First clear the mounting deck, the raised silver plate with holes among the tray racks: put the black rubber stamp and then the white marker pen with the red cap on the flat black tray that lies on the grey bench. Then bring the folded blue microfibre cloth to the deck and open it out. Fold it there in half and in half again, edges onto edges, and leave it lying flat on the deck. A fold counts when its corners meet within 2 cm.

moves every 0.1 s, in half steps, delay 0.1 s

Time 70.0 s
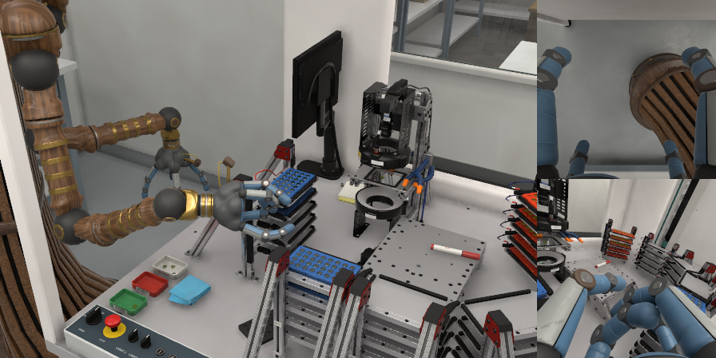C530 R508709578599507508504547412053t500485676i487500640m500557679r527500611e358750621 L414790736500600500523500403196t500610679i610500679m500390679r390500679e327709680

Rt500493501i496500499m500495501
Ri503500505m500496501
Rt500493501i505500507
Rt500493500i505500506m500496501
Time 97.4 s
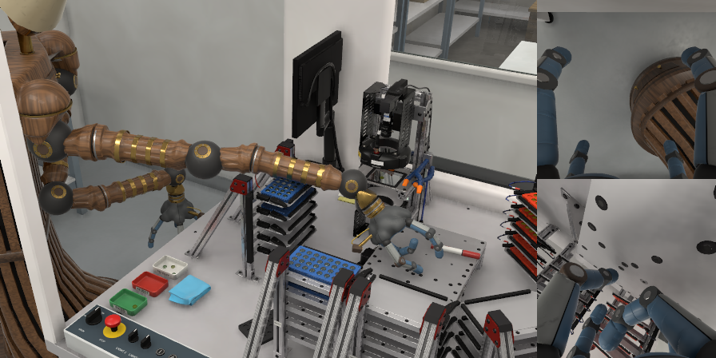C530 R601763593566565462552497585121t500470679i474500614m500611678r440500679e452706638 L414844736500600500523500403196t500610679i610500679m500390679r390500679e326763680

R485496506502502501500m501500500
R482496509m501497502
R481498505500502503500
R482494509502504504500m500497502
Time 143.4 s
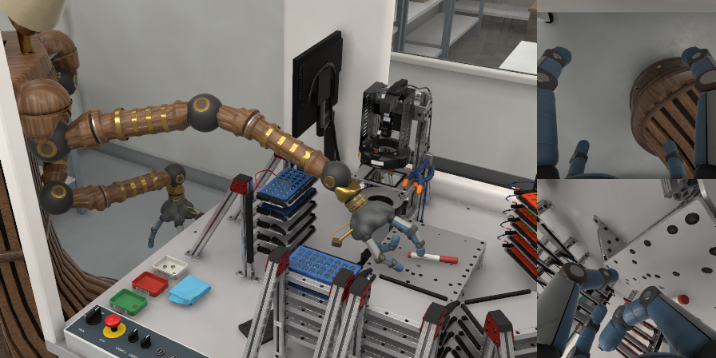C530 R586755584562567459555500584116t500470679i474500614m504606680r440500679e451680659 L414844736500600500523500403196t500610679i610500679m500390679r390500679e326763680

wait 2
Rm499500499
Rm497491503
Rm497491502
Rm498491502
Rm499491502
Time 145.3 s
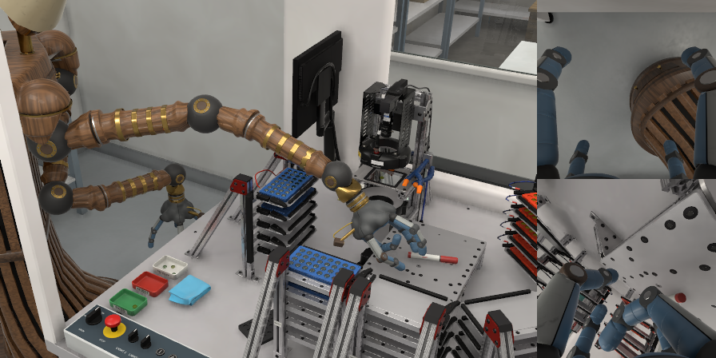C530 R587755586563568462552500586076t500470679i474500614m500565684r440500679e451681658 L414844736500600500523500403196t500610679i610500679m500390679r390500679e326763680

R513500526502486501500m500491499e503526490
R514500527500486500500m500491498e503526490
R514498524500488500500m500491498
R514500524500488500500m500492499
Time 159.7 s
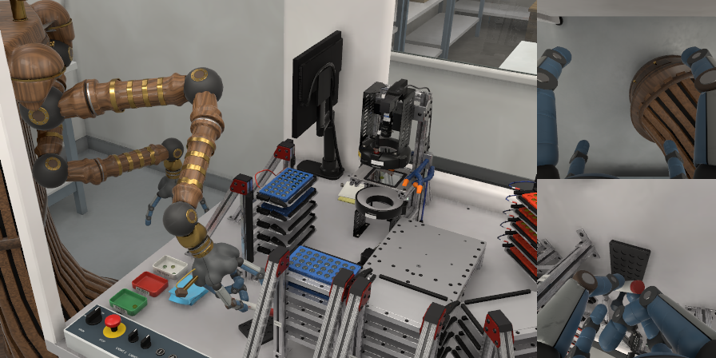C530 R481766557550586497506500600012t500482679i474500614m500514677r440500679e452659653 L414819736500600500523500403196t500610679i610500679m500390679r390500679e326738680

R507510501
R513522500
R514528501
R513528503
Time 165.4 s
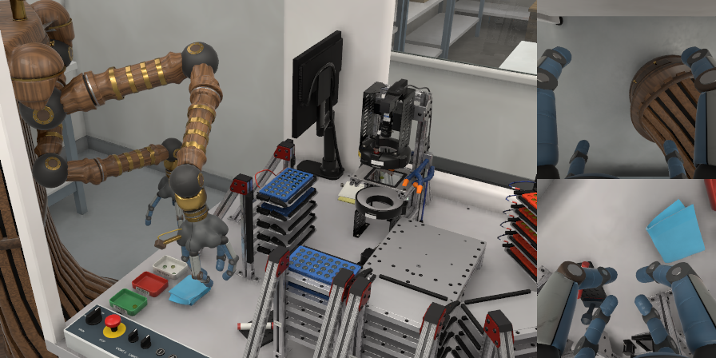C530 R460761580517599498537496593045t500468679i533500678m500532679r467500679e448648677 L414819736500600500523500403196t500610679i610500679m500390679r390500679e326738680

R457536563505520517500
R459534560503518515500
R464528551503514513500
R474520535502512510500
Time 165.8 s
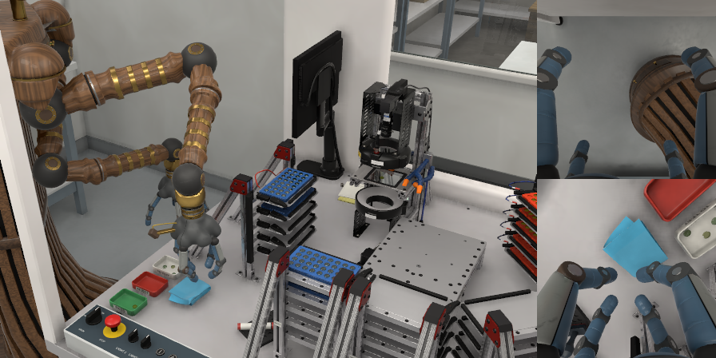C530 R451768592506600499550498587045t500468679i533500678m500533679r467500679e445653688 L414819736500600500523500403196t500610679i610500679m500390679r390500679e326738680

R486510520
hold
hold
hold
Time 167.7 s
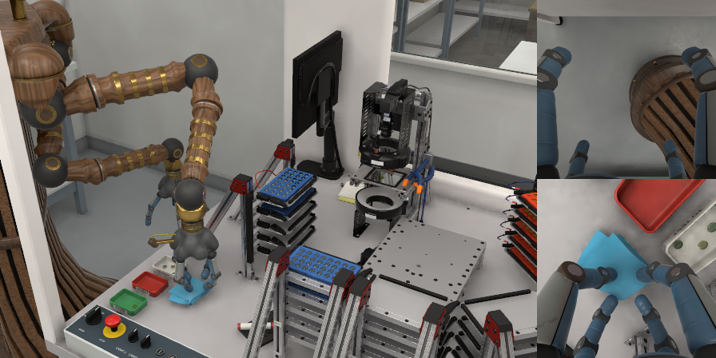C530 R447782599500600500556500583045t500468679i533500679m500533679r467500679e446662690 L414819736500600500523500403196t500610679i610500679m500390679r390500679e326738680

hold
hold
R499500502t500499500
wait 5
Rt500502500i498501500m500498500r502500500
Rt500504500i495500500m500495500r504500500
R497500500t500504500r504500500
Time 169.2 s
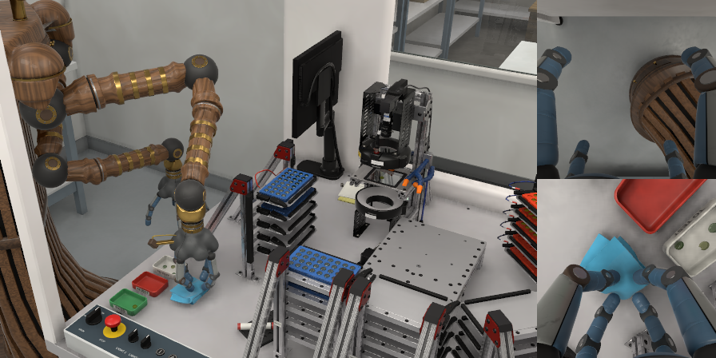C530 R446783599500600500556500583032t500474679i526500679m500526679r473500679e446662690 L414819736500600500523500403196t500610679i610500679m500390679r390500679e326738680

Rt500505500i494500500m500494500r505500500
Rt500505500i493500499m500494500r506500500
R499500502t500506500i493500499m500494500r506500500
Rt500506499i493500499m500493499r507500499
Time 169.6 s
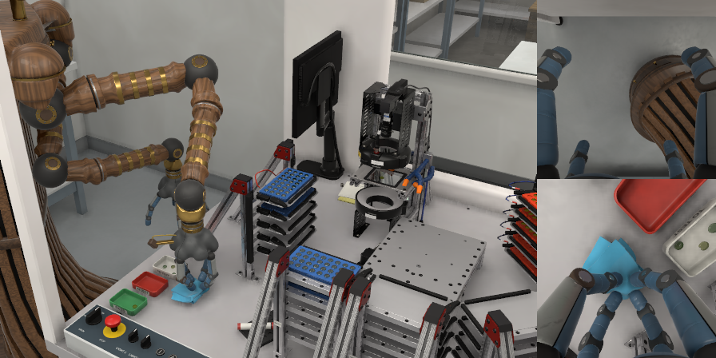C530 R446783599500600500556500583021t500479680i520500680m500520680r477500680e446662690 L414819736500600500523500403196t500610679i610500679m500390679r390500679e326738680

Rt500507499i493500499m500493499r508500499
Rt500507499i492500499m500492499r508500499
Rt500502499i496500498m500492498r504500498
Rm500493498
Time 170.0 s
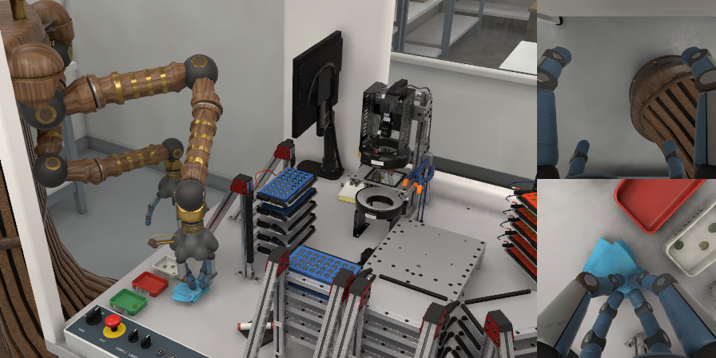C530 R446783599500600500556500583014t500483681i517500681m500517681r480501681e446662690 L414819736500600500523500403196t500610679i610500679m500390679r390500679e326738680

Rt500512494i482500491m500483491r518499491
Rt500522488i469500481m500471481r531500482
Rt500529482i460501471m500462470r540500472
hold
Rt500526483i462500472m500463471
hold
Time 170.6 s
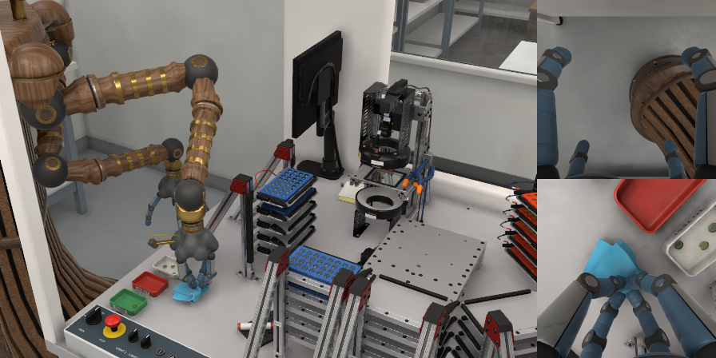C530 R447783599500600500556500583008t500486679i515500680m500513680r484501680e446662690 L414819736500600500523500403196t500610679i610500679m500390679r390500679e326738680

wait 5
R496482499
R495466496
R494458495
R494456495
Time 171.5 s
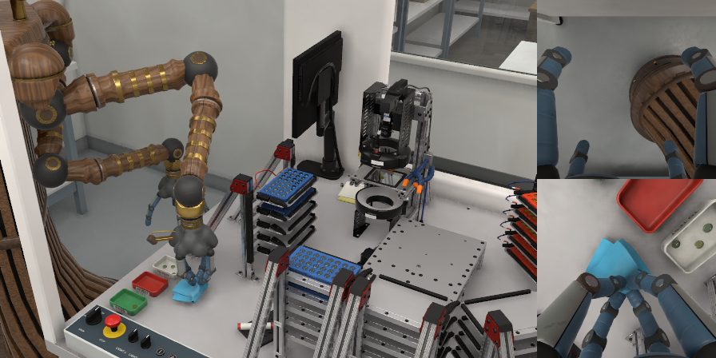C530 R446778598500600500556500583008t500486679i515500680m500513680r484501680e446660690 L414819736500600500523500403196t500610679i610500679m500390679r390500679e326738680

R494456495
R494456495
R494460495
R495466496
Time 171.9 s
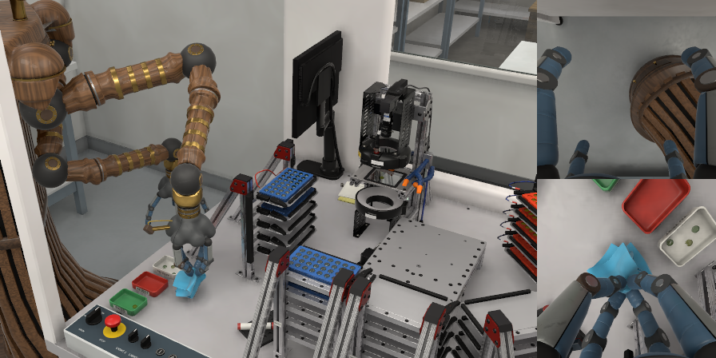C530 R445770597500600500556500583008t500486679i515500680m500513680r484501680e445654691 L414819736500600500523500403196t500610679i610500679m500390679r390500679e326738680

R497480497
hold
hold
hold
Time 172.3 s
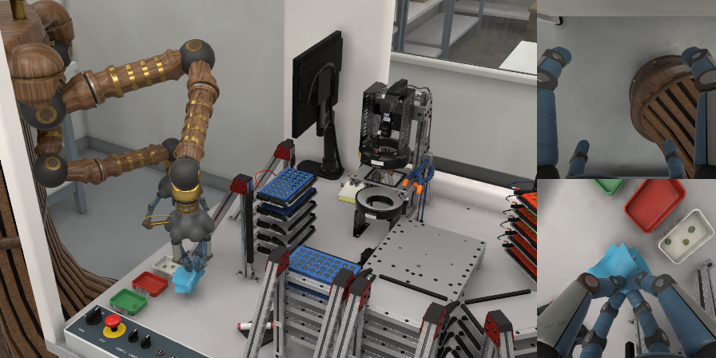C530 R445766596500600500556500583008t500486679i515500680m500513680r484501680e444651691 L414819736500600500523500403196t500610679i610500679m500390679r390500679e326738680

hold
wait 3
R513480493501500498500
R531462484503500497500
R547446474504502495500
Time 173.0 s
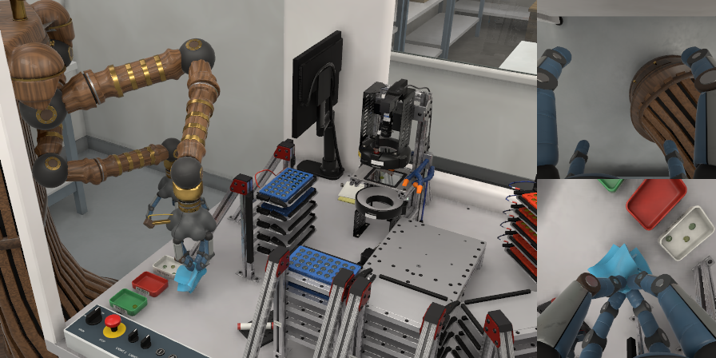C530 R448763595501600500556499583008t500486679i515500680m500513680r484501680e444650690 L414819736500600500523500403196t500610679i610500679m500390679r390500679e326738680

R558436467507502495500
R564428462507500495500
R566428463505500494500
R565428465505502494500
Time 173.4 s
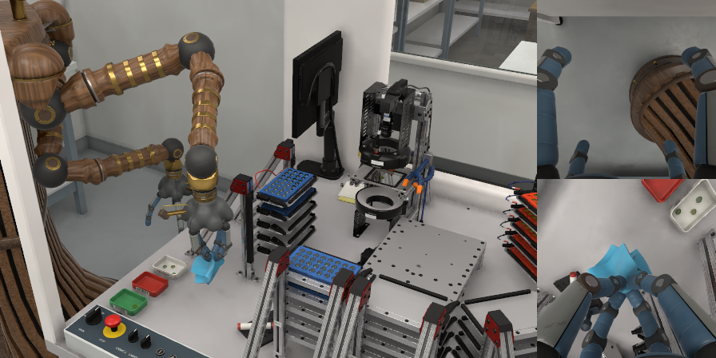C530 R461749587504600505556494582008t500486679i515500680m500514680r484501680e445643682 L414819736500600500523500403196t500610679i610500679m500390679r390500679e326738680

R566428466503502493500
R572434471496502492500
R580442477489504491500
R588458489488504490500
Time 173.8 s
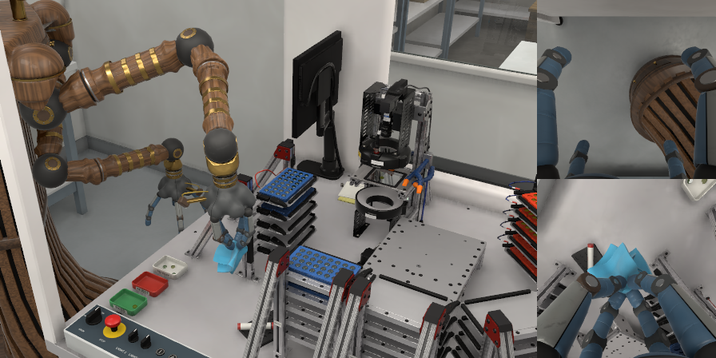C530 R478734580508600504557492582008t500486679i515500680m500514680r484501680e445638675 L414819736500600500523500403196t500610679i610500679m500390679r390500679e326738680

R595476497488504490500
R600496504493502489500
R602510508498500490500
R599516508500502490500
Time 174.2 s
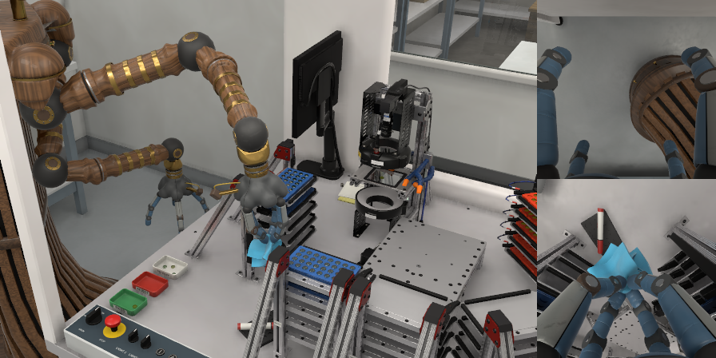C530 R497730579514599498559494581008t500486679i515500680m500513680r484501680e446641675 L414819736500600500523500403196t500610679i610500679m500390679r390500679e326738680

R599516511502502488500
R599516511502500488500
R599516511500500490500
R599520505500502490500
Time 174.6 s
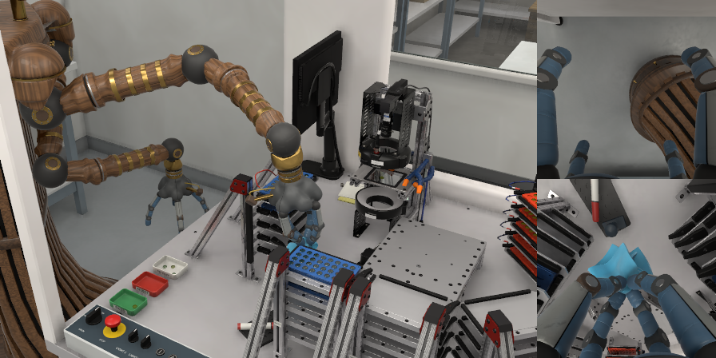C530 R523734581520598498559490580008t500486679i515500680m500513680r484501680e449648668 L414819736500600500523500403196t500610679i610500679m500390679r390500679e326738680

R595526500500502490500
R588534489498500493500
R580540480
R567540477
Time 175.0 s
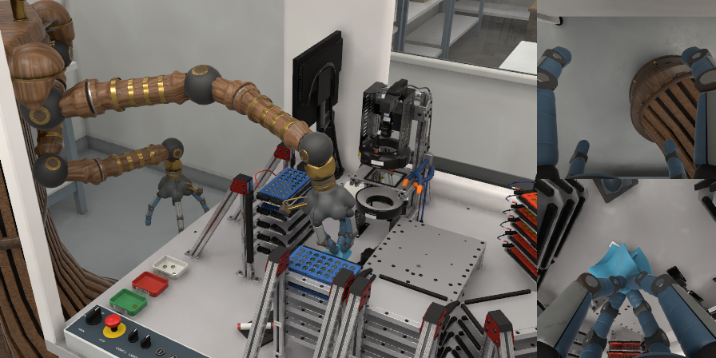C530 R544741580522597497559489580008t500486679i515500680m500513680r484501680e452658656 L414819736500600500523500403196t500610679i610500679m500390679r390500679e326738680

R556536479498500493500
R549534488
R542534508499502489500
R537534525500504484500
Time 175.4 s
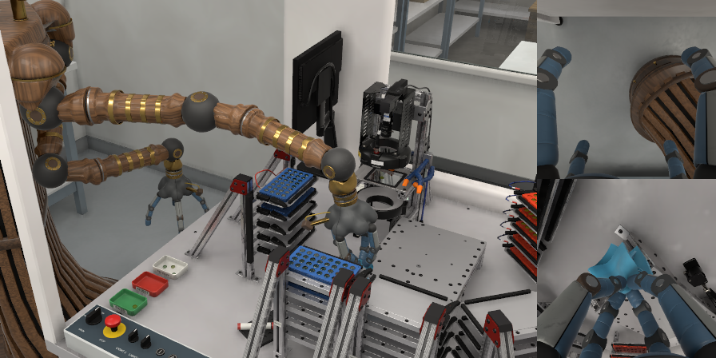C530 R557750576524597496559488580008t500486679i515500680m500513680r484501680e452669637 L414819736500600500523500403196t500610679i610500679m500390679r390500679e326738680

R534532538500506482500
R527530543501506483500
R526528544500506484500
R526522541500506487500
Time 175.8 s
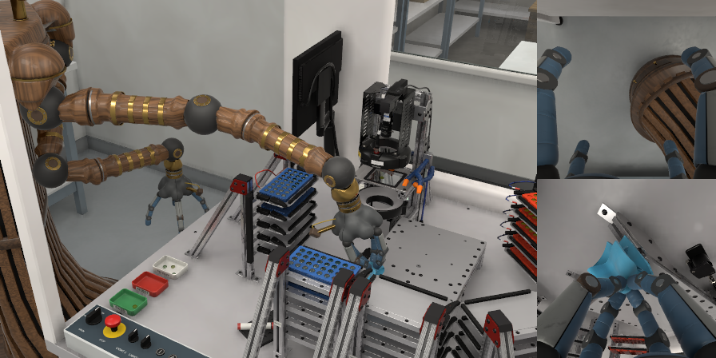C530 R565757585535594496560481578007t500486679i515500680m500513680r484501680e452674642 L414819736500600500523500403196t500610679i610500679m500390679r390500679e326738680

R526516541499504492500
R521510540499500494500
R520506542500500497500
R521504540
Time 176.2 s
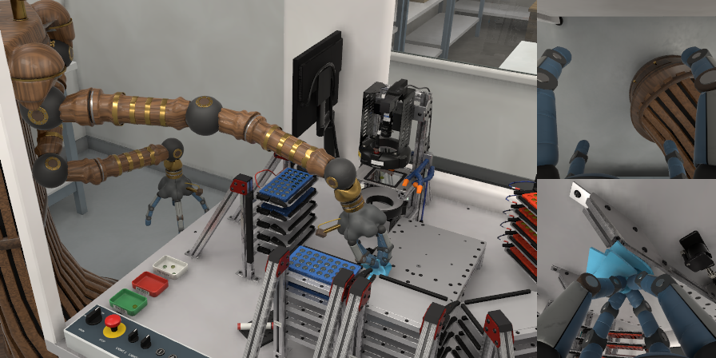C530 R571761592540592495561478576007t500487679i514500680m500513680r484501680e453677647 L414819736500600500523500403196t500610679i610500679m500390679r390500679e326738680

R518504538
R512504530
R505502517
hold
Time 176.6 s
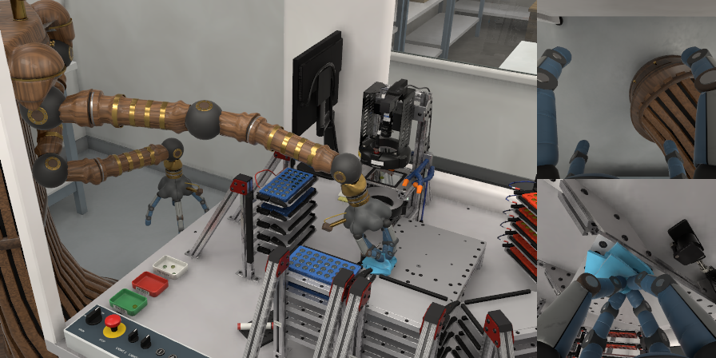C530 R576761601540592494561478576007t500487679i514500680m500513680r484501680e452680646 L414819736500600500523500403196t500610679i610500679m500390679r390500679e326738680

hold
hold
hold
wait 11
R493490499496494502500
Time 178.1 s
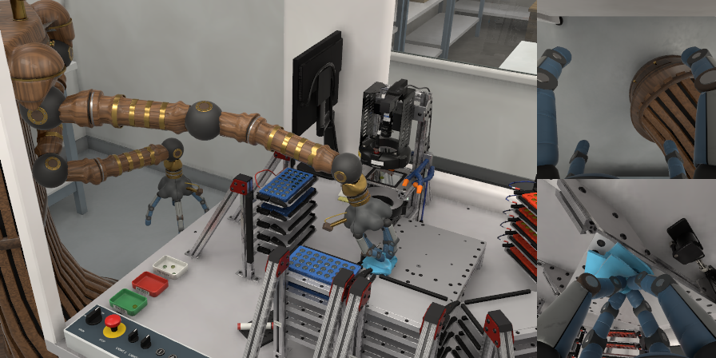C530 R576761601540591495561478576007t500487679i514500680m500513680r484501680e452680646 L414819736500600500523500403196t500610679i610500679m500390679r390500679e326738680

R490478500495486503500
R488468498493482505500
R487462500491480505500
R489460501491480505500
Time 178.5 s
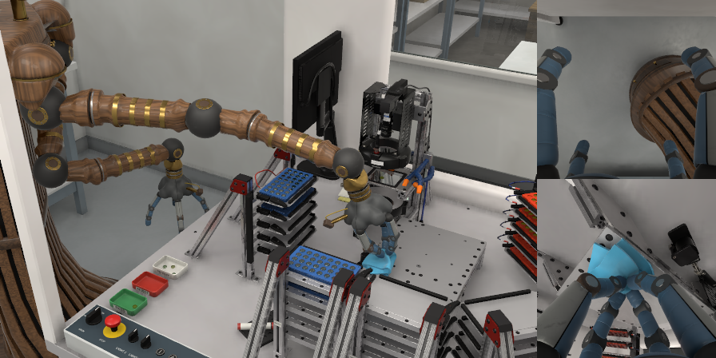C530 R575757600538592495553483583007t500487679i514500680m500513680r484501680e453678645 L414819736500600500523500403196t500610679i610500679m500390679r390500679e326738680

R487460503491480505500
R487466500489480507500
R487470503489478507500
R486474501492474507500
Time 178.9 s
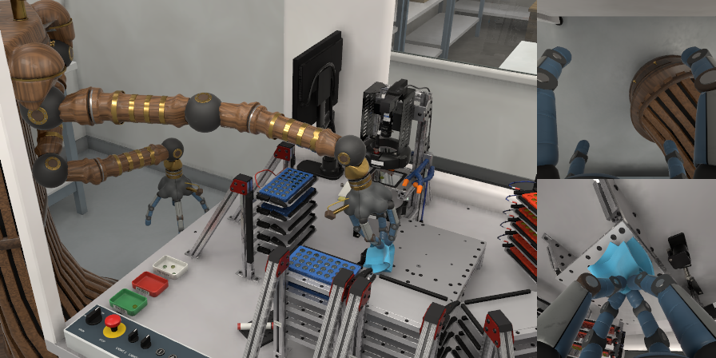C530 R574750600534594493539492592007t500487679i514500679m499513680r484501680e453674646 L414819736500600500523500403196t500610679i610500679m500390679r390500679e326738680

R485478506492472507500
R483482505491470505500
R482486506492468507500
R481488505492466507500
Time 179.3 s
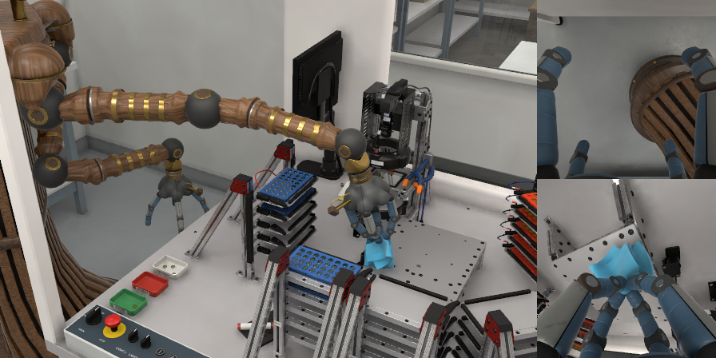C530 R571746601531595495518500598007t500487679i514501679m499513680r484500680e453671646 L414819736500600500523500403196t500610679i610500679m500390679r390500679e326738680

R480488502492466507500
R482486506491468505500
R482486506489468507500
R481486508491466508500
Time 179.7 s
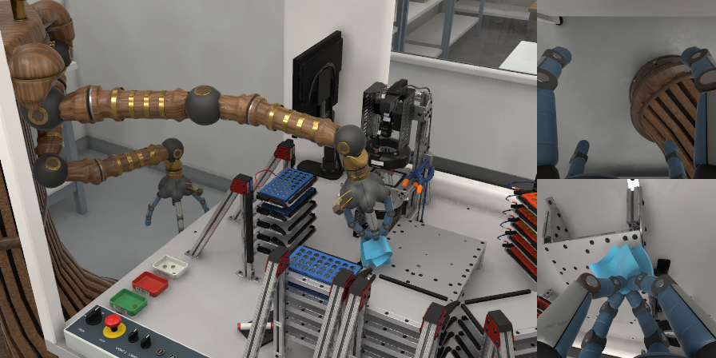C530 R568744601528596496492507599007t500487679i514501679m498513680r483500680e453669647 L414819736500600500523500403196t500610679i610500679m500390679r390500679e326738680

R481488505492466507500
R482488503492466507500
R482488506491466508500
R482488506489468507500
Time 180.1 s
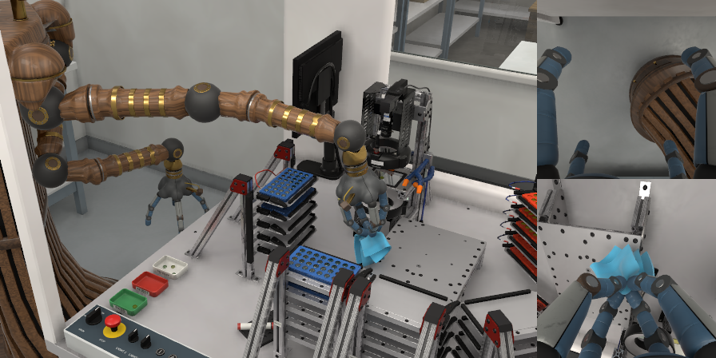C530 R565742602523597496466512593007t500487679i513501679m498513680r483499680e453668648 L414819736500600500523500403196t500610679i610500679m500390679r390500679e326738680

R484488507491468505500
R484486507492466507500
R482486503492466507500
R482488503492468507500
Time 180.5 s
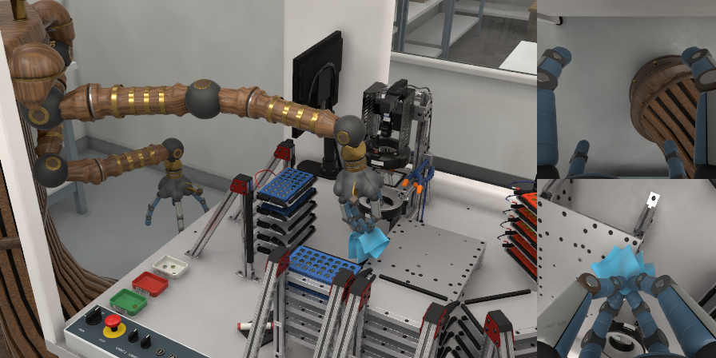C530 R562740603520598495443516581007t500487679i513502679m497513680r483499680e453666650 L414819736500600500523500403196t500610679i610500679m500390679r390500679e326738680

R482488506491468508500
R482488506489468507500
R485490506491470505500
R486490504493476505500
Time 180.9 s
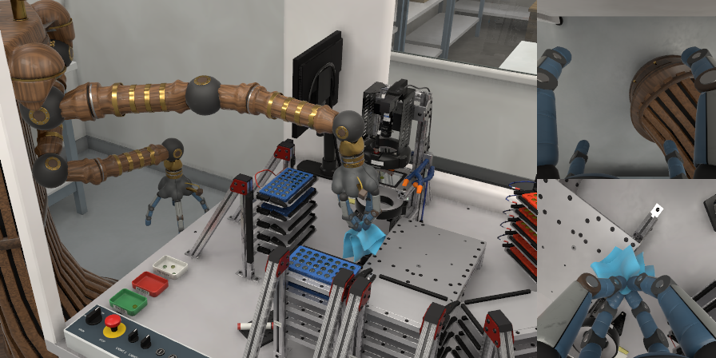C530 R559738604517598493424517563007t500487679i513502679m497513680r483498680e453664653 L414819736500600500523500403196t500610679i610500679m500390679r390500679e326738680

R487492503496484505500
R493496502499492502500
hold
hold
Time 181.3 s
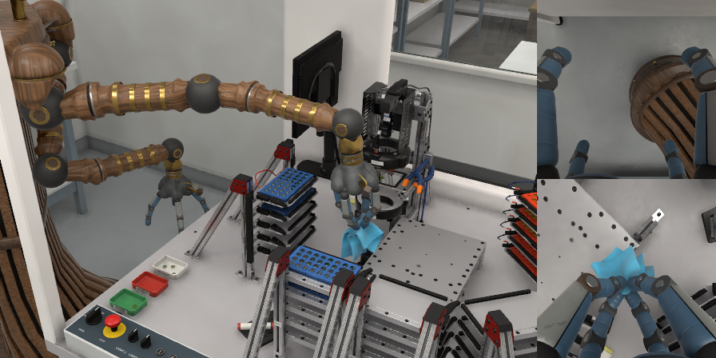C530 R558737604515599492418517555007t500487679i513502679m496513680r483498680e453664654 L414819736500600500523500403196t500610679i610500679m500390679r390500679e326738680

R493496502
hold
hold
hold
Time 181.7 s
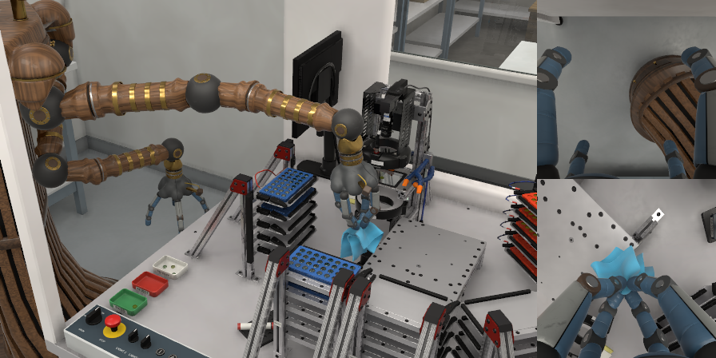C530 R558737604515599492418517555007t500487679i513502679m496513680r483498680e453664655 L414819736500600500523500403196t500610679i610500679m500390679r390500679e326738680

hold
hold
hold
hold
R487514507498498499500
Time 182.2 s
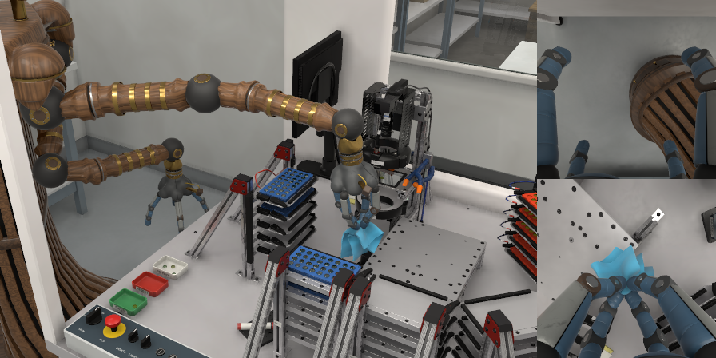C530 R558737604515599492418517555007t500487679i513502679m496513680r483498680e453664655 L414819736500600500523500403196t500610679i610500679m500390679r390500679e326738680

R480532512
R482542516497498497500e498512534
R488544511494498495500
R503536500492498491500
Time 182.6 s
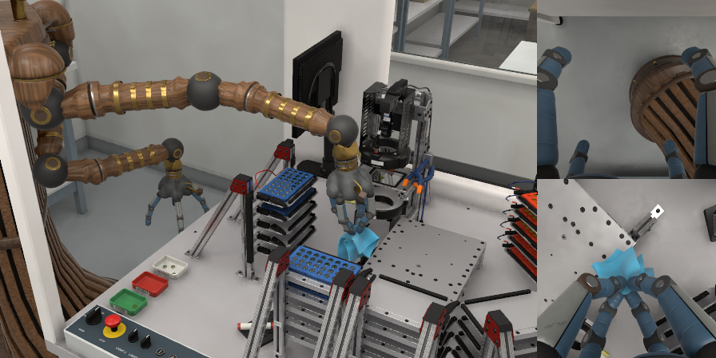C530 R556744606517598492418518554007t500487679i513502679m496513680r483498680e452664662 L414819736500600500523500403196t500610679i610500679m500390679r390500679e326738680

R520524488490498487500
R531514481490498484500
R534508481490498484500
R535506479490498484500
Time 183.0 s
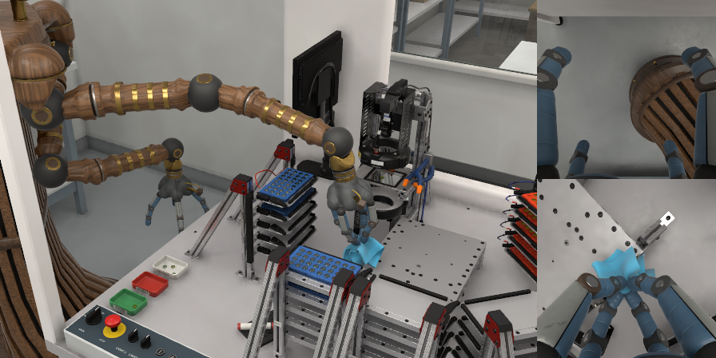C530 R560750603525596486419529551007t500487679i513502679m496513680r483498680e452668666 L414819736500600500523500403196t500610679i610500679m500390679r390500679e326738680

R535506479491498482500
R536506478491498482500
R539506475491500482500
R540506473491500482500m504464472
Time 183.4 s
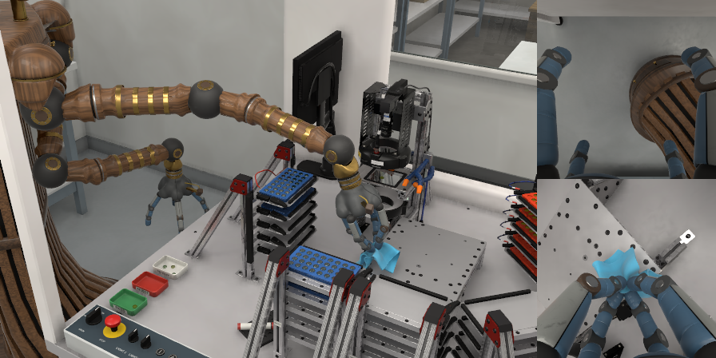C530 R569752598536591480423541548007t500487679i513502679m496513679r483498680e453672663 L414819736500600500523500403196t500610679i610500679m500390679r390500679e326738680

R540506473491500482500
R540504473491500482500
R540504476492498481500
R532506480493498484500
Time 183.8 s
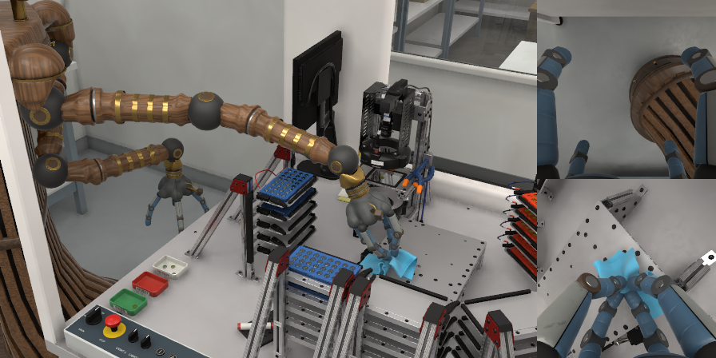C530 R579754592547585475428553545007t500486679i513502679m496513679r483498680e453678655 L414819736500600500523500403196t500610679i610500679m500390679r390500679e326738680

R523510485494500488500
R511512493496500492500
R498512499
R493506502
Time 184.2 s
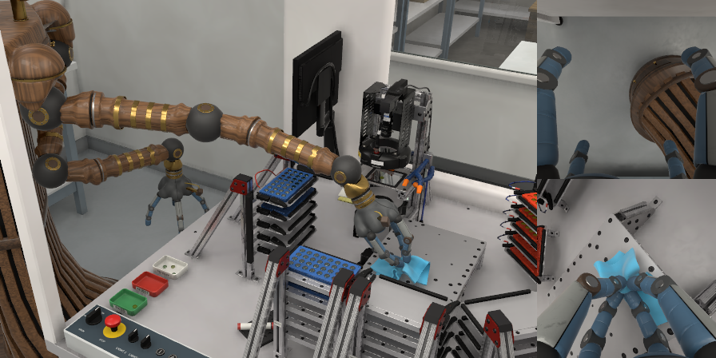C530 R586757588554580472433560543006t500486679i513501679m496512679r483498680e452683649 L414819736500600500523500403196t500610679i610500679m500390679r390500679e326738680

hold
hold
hold
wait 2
R493494502498500499500
